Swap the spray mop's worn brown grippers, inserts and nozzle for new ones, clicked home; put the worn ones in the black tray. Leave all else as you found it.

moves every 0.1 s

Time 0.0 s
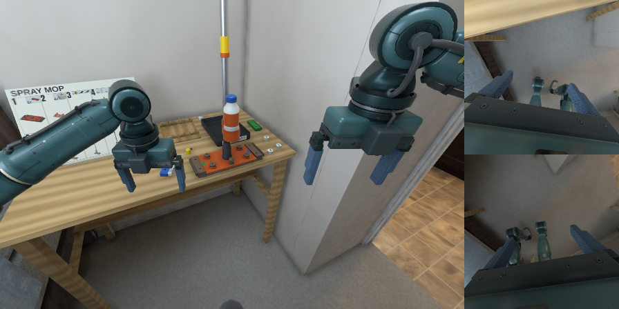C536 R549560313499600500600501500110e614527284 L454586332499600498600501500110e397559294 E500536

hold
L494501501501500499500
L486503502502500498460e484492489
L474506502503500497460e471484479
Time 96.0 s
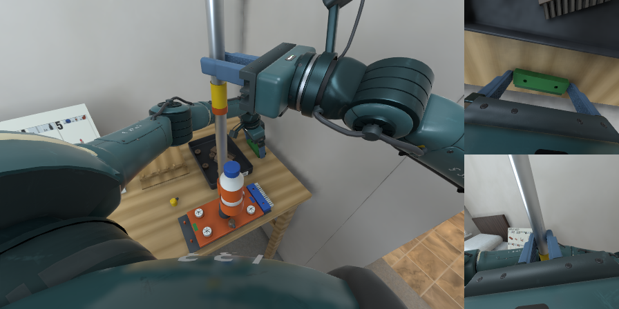C546 R493528324416503555555500584021e600554263 L524640396521598508459501591110e467565336 E532546

hold
L500500500501500500460
L500500500500500500460
L500501500500500500460
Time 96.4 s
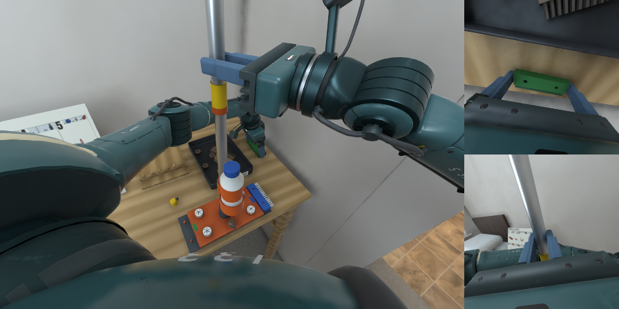C546 R493528324416503555555500584021e600554263 L524640396521597509459501591104e467565337 E532546

L500501500500500500490
L500501500500500500490
L500501500500500500490
hold
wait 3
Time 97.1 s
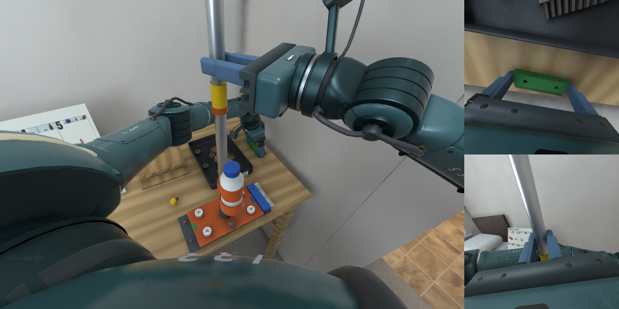C546 R493528324416503555555500584021e600554263 L525640396521597509459500591103e466565337 E532546

L499491500
L496481499e485488506
L483472500
L469470500499500499500
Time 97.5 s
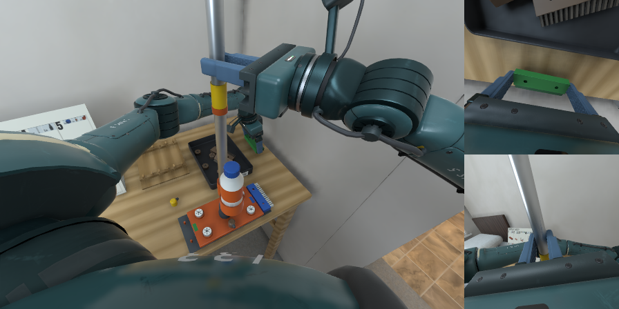C546 R493528324416503555555500584021e600555263 L520632396521597509459500591103e459562339 E532546

L456470500
L449471500
L444472499
L443474497e448484491
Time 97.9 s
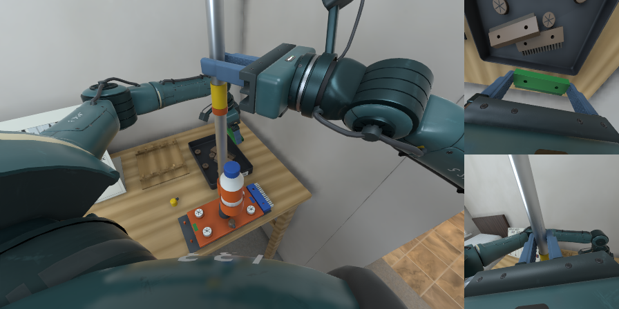C546 R493528324416503555555500584021e600555263 L498620395522597509459501591103e437556338 E532546

L445479495e452484488
L449484495500500501500
L458488495
L470491496
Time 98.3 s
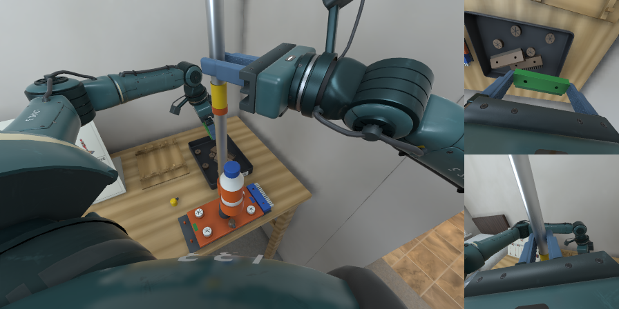C546 R493528324416503555555500584021e600554263 L478613393521597509459500591103e419550333 E532546

L484496498
hold
hold
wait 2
R500502502 B499499501
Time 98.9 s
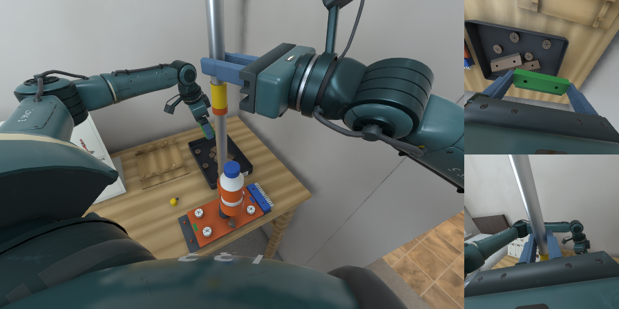C546 R493528324416503555555500584021e600554263 L476613393521597509459500591103e416550331 E532546

R500502503 B499498502
R499502504 B499496502
R499502505500501500500 B498495503
R499502506 B497493504
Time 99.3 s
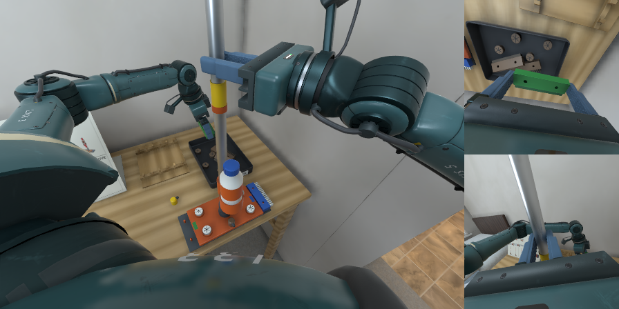C546 R492528325416503555555500584021e600554264 L476613393521597509459500591103e416550331 E532546

R499502507500501500500 B497492505
R498502509500502500500 B497491506
R498502510 B496490507
R498502511500502499500 B495488508
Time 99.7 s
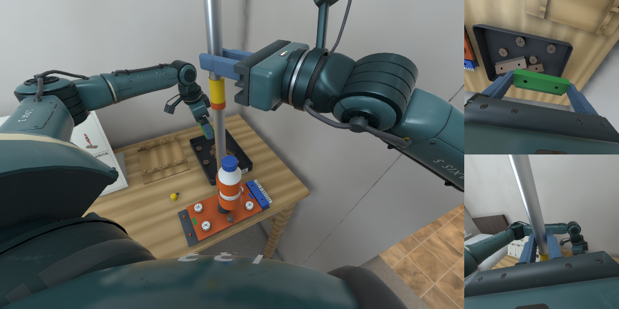C546 R492528329418503556556500583021e598554265 L476613393521597509459500591103e416550331 E532546

R498502512500502500500 B495487509
R498502512500502500500 B495487509
R498502513500502500500 B495486509
R498502514500502500500 B495485510
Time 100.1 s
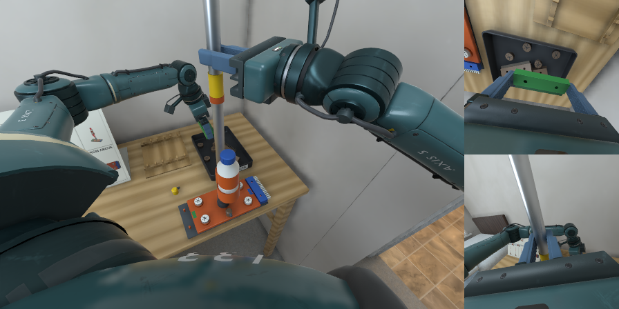C546 R491528334419503559559500581021e595554267 L476613393521597509459500591103e416550331 E532546

R498502514500502500500 B495484511
R498502515500503500500 B494484510
R498502515 B494484510
R498502515500502500500 B494485510
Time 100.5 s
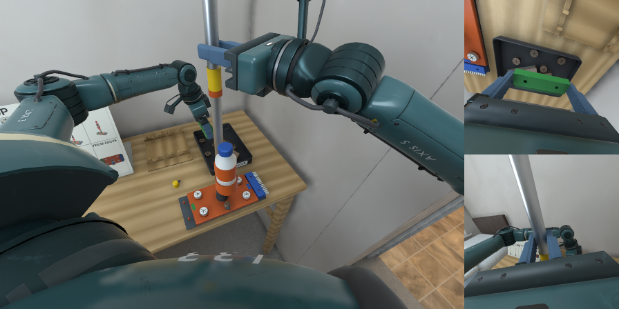C546 R490528340421503561561500579021e592553269 L476613393521597509459500591103e416550331 E532546

R499502515500503500500 B494485511
R498502515 B494485511
R499502514500502500500 B494485510
R499502514500502500500 B495485509
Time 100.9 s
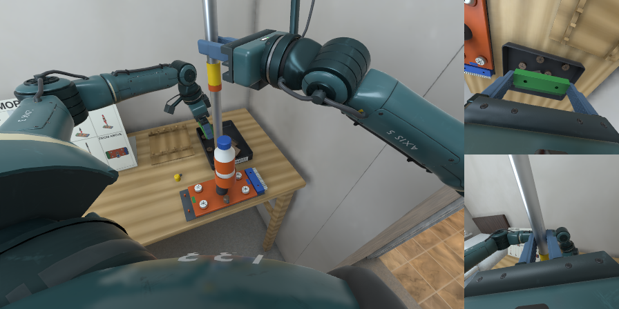C546 R489528345423503563563500577021e590552271 L476613393521597509459500591103e416550331 E532546

R499502513500502500500 B495486509
R499502512500502499500 B495487509
R499502511500502499500 B496488508
R499502511499502500500 B496489508
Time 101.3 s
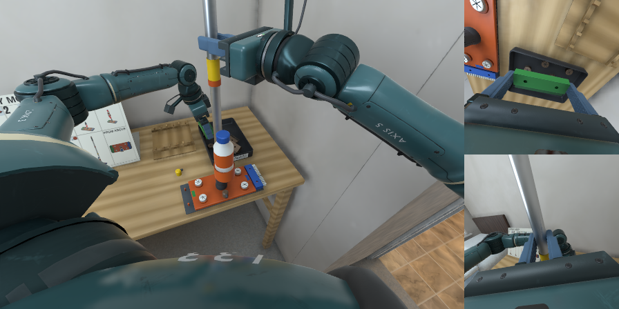C546 R489528350424503565565500576021e587552273 L476613393521597509459500591103e416550332 E532546

R500502510 B496490507
R499502508500502499500 B497491506
R499502507 B497493505
R500502507499501500500 B498494504
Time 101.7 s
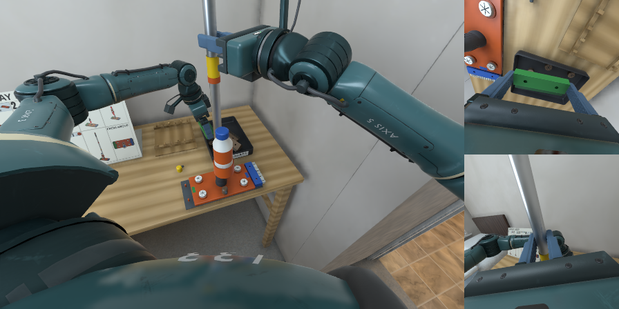C546 R489528354426503567567500574021e585551274 L476613393521597509459500591103e416550331 E532546

R500502505 B498495503
hold
R500502502
hold
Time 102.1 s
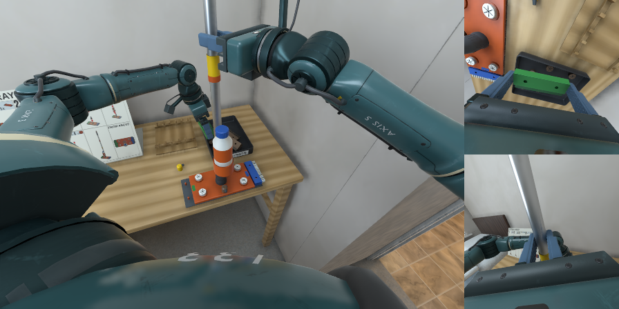C546 R489528355426503567567500574021e584551274 L476613393521597509459500591103e416550331 E532546

hold
hold
R500500500500500500500 L498501498501506501500
L496501496502514503500
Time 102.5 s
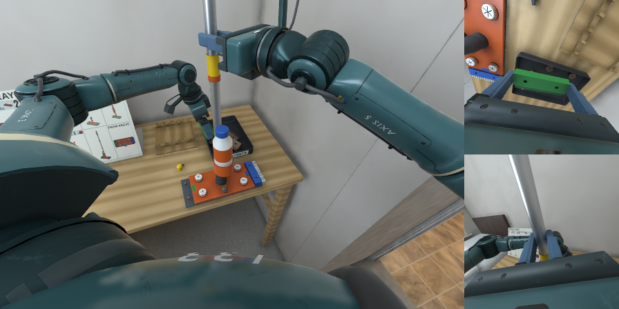C546 R489528355426503567567500574021e584550274 L476613392521597509462500593103e416550331 E532546

L494501493502522505500
L492502490502528506500
L490503488503533507500
L490503487502536507500
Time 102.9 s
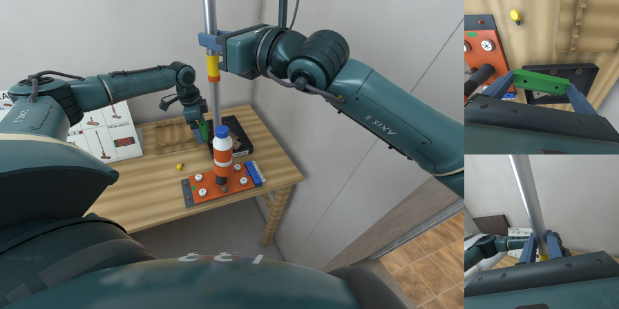C546 R489528355426503567567500574021e585550274 L472614388515599506501494600103e414549330 E532546

L490503486501537506500
L490504486501537506500
L491505485501537506500
L493505484500537506500e495496497
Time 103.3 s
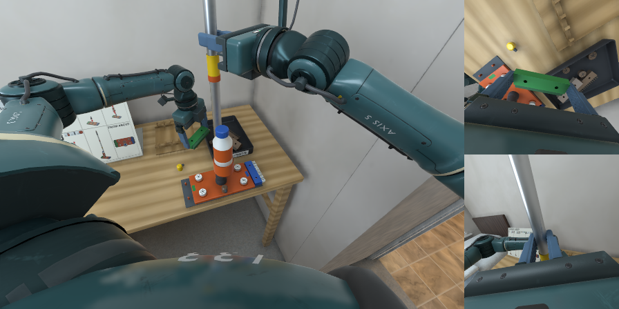C546 R489528355426503567567500574021e585550274 L468615382508600501554495584103e411549329 E532546

L492505483499537505500e494494497
L491505482498538505500
L491505482497538505500
L491505481497538505500
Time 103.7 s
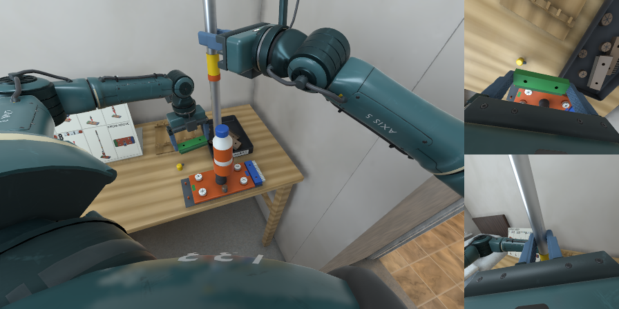C546 R489527355426503567567500574021e585550274 L464617374499600497590502543103e409547327 E532546

L491506480496537504500
L491507479495537503500
L492507479495537503500
L493508478495537503500
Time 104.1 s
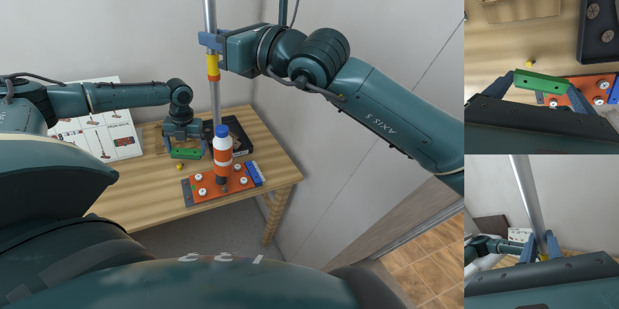C546 R489527355426503567567500574021e585550274 L460620366492599494599508489103e406547325 E532546

L495510476494537503500
L497512476494537502500
L499514475494537501500
L500515473494536501500e499500499
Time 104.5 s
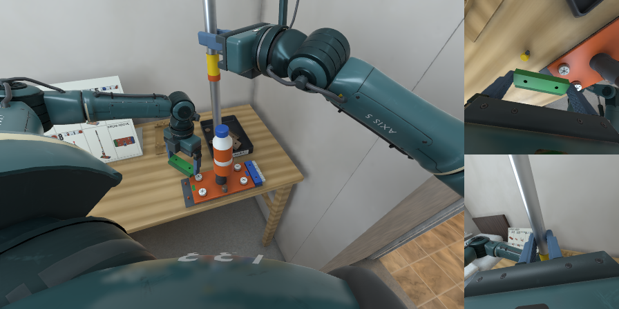C546 R489527355426503567567500574021e584550274 L458625356484598492578507438103e404548324 E532546

L503516473494534501500
L506517475495531501500
L505516479496525501500
L504512485497518500500
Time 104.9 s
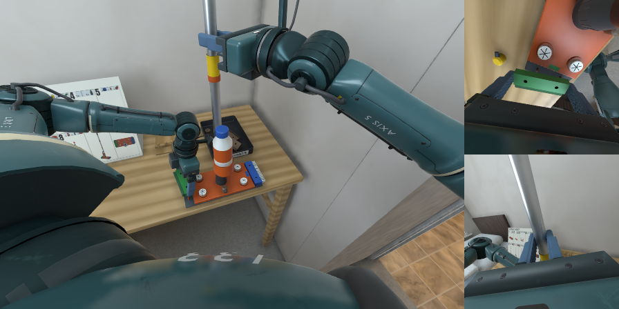C546 R489528355426503567567500574021e584550274 L460632346479598493543503410103e406550324 E532546

L504508491498512500500
L503506494499507500500
hold
L500501499500501500500
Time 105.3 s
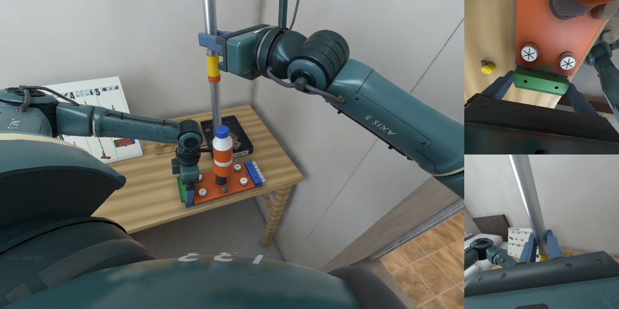C546 R489528355426503567567500574021e584550274 L461635343478597494531501405103e407552325 E532546

hold
hold
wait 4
L500502500
L500504500
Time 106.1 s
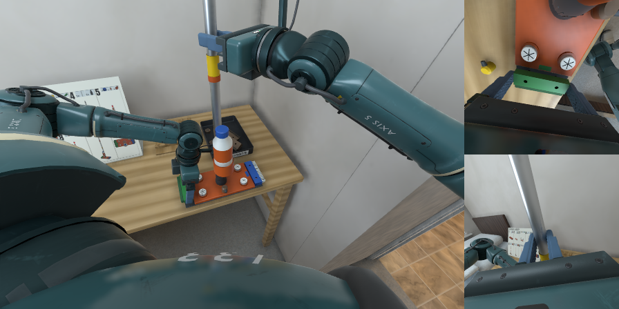C546 R489528355426503567567500574021e585550274 L461635343478597494531501405103e407552325 E532546

L500506500
L500506500
L500506500
L500507500
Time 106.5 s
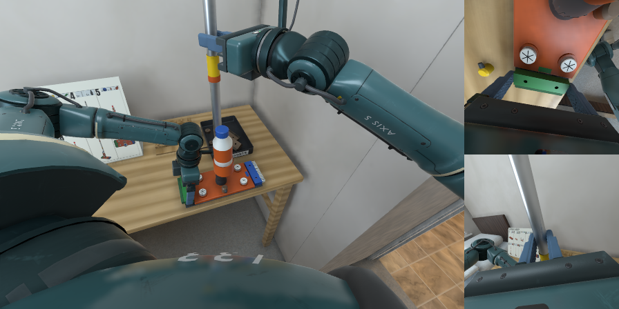C546 R489528355426503567567500574021e584551274 L461637343478597493531501405103e407553325 E532546

L500509501
L499499501
hold
hold
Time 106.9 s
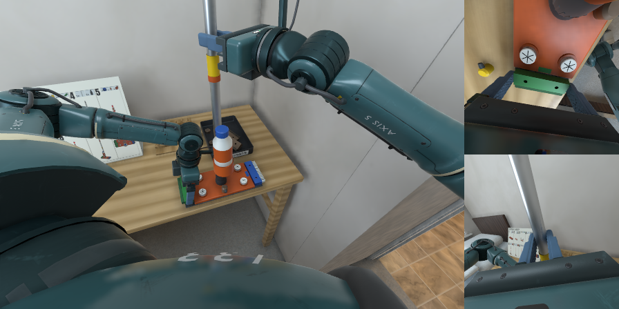C546 R489528355426503567567500574021e584550274 L461637343479597494531501405103e407552325 E532546

hold
L500500500
hold
hold
L500499500
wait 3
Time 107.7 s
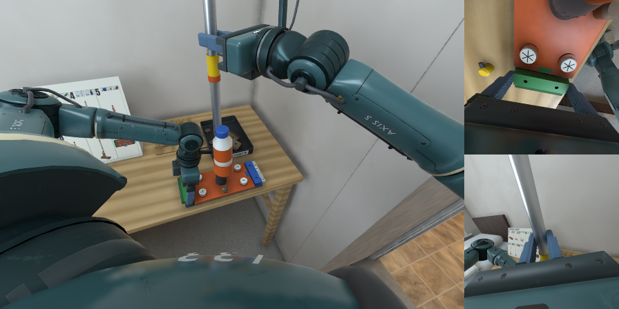C546 R489528355426503567567500574021e584550274 L461637343478597494531501405103e407552325 E532546

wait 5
L500499500
L500497500
L500497500
hold
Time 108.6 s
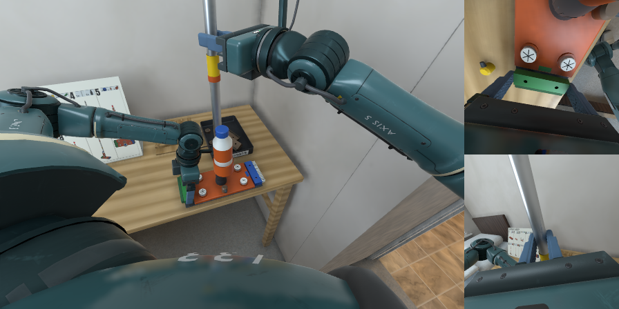C546 R489528355426503567567500574021e585550274 L461636343478597494531501405103e407552325 E532546

L500501500
L500503499
L500505499
L500506500
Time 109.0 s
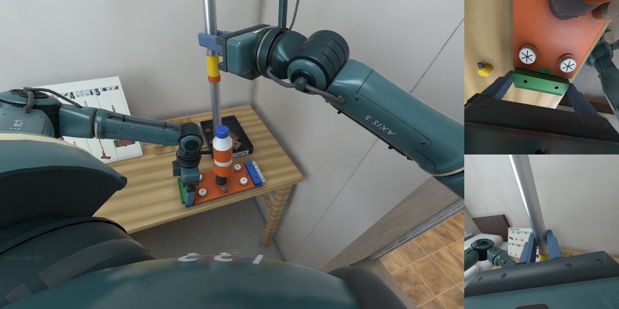C546 R489528355426503567567500574021e584550274 L461637343478597494531501405103e407553325 E532546

L500507500
L500507500
L500506499
L500506499
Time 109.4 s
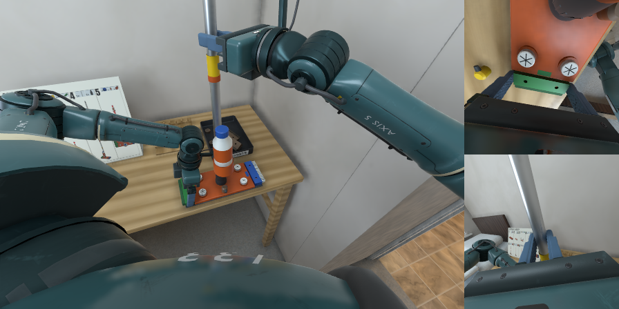C546 R488528355426503567567500574021e584550274 L461639343478597494531501405103e408554325 E532546

L500506499
L500500500
hold
hold
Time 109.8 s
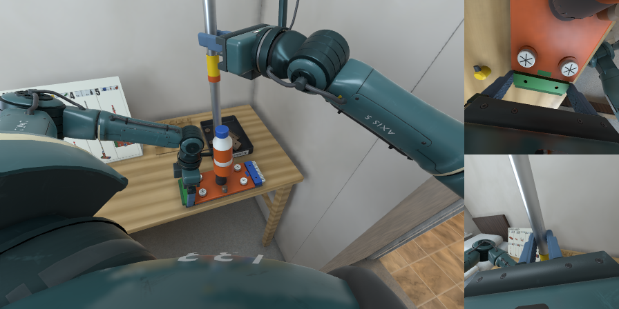C546 R488528355426503567567500574021e585550274 L461639343478597493531501405103e408554325 E532546

hold
hold
hold
L500500499500500500514
L500500499500500500504
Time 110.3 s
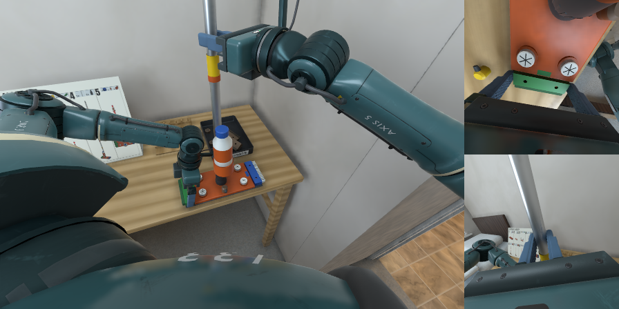C546 R489528355426503567567500574021e585550274 L461639342478597493531500405108e408554325 E532546

hold
L500500500501500500503
L500499500
L500492501
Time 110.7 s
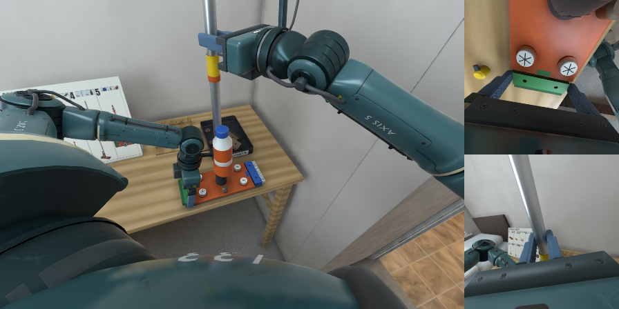C546 R489528355426503567567500574021e585550274 L461639342478597494531501405110e408554325 E532546

L501484501500500500460
L500480494503504500460
L499479486507509501460
L501484476510516503460
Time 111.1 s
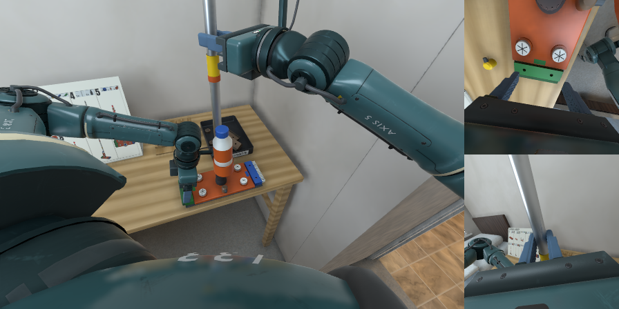C546 R489528355426503567567500574021e585550274 L461632340478597500525506403087e405551323 E532546

L504492469511523507460
L510499466510527512460
L518502468508529515500
L525503473505531515500e550526524
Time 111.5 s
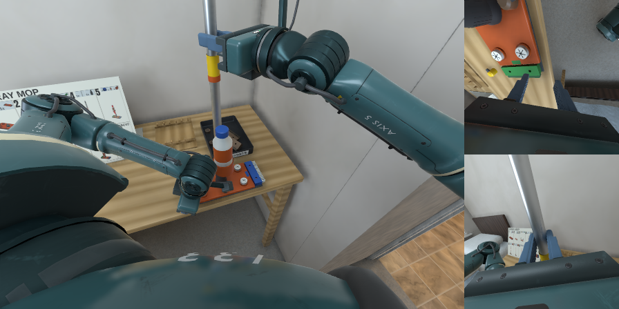C546 R489528355426503567567500574021e585550274 L466630327468592524486521403051e413557328 E532546

L529502479504532513500e553522521
L531501489504533510500e548515516
L531500498504534508500
L529499507506534507500
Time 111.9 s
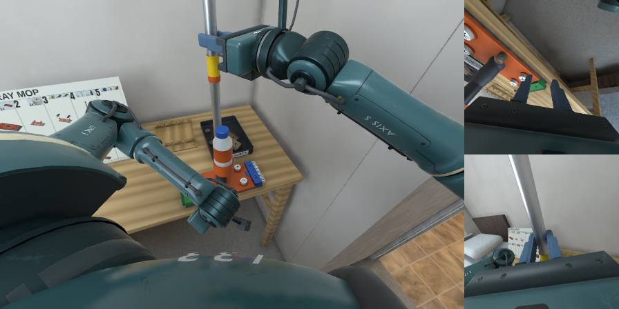C546 R488528355426503567567500574021e584551274 L480630322473583548434521428038e433564335 E532546

L527500513507533507500
L524501519509532509500
L521502522511530512500
L518503522513526514500
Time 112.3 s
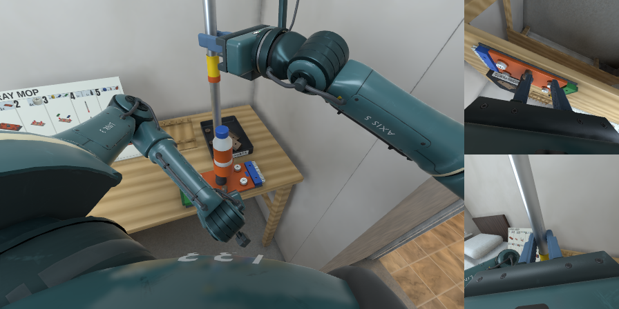C546 R488528355426503567567500574021e585551274 L489630329487574566409517463038e443563338 E532546

L514503520513521514500e528496504
L509502514512514512500
L505501509510509509500
L502501504506505506500
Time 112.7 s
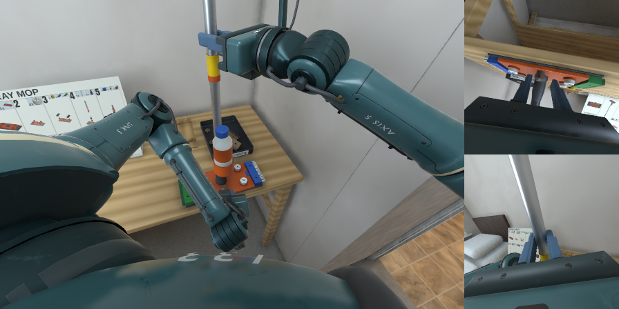C546 R489528355426503567567500574021e584550274 L494631335492558581401503488038e453562339 E532546

L501500502504502504500
L501500500502501502500
hold
hold
hold
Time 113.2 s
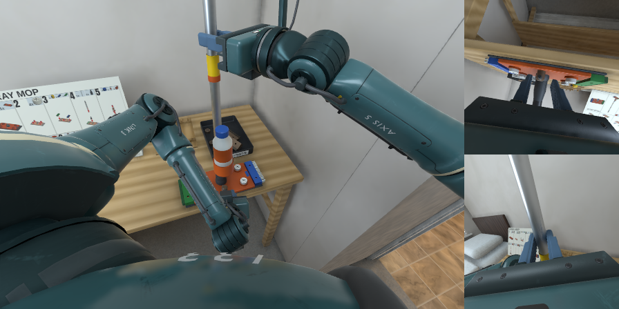C546 R488528355426503567567500574021e585550274 L494631335492556583401500490038e455563338 E532546

hold
L500503506
L500505512500500500495
L499506514
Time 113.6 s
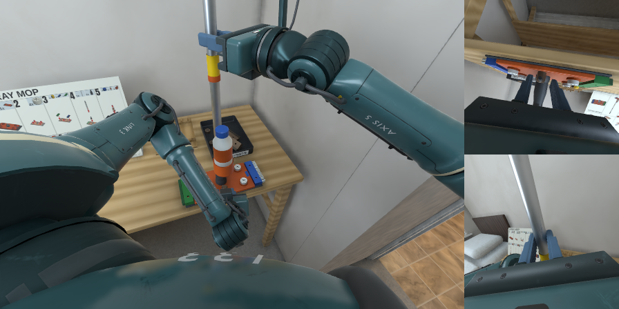C546 R489528355426503567567500574021e585550274 L494632339492556583401500490033e454562339 E532546

L499505513
L500505511
L500504509
L500502505
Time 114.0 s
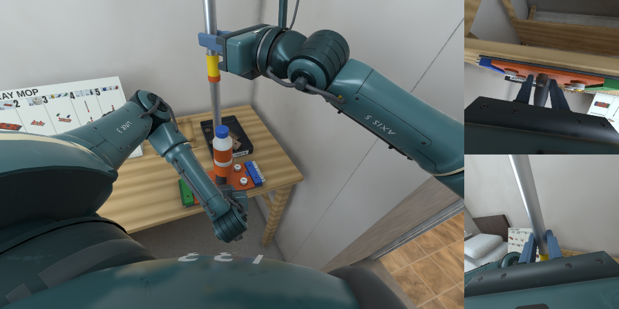C546 R489528355426503567567500574021e585550274 L494634343492556583401500490033e453561339 E532546

hold
hold
L500500500500500500467
hold
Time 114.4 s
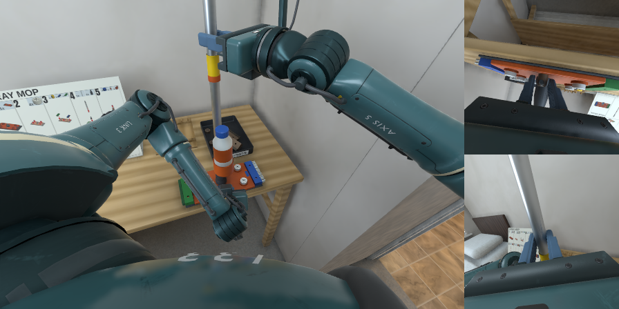C546 R489528355426503567567500574021e585550274 L494634343492556583401500490022e453561339 E532546

hold
hold
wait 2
L500494500
L500488499
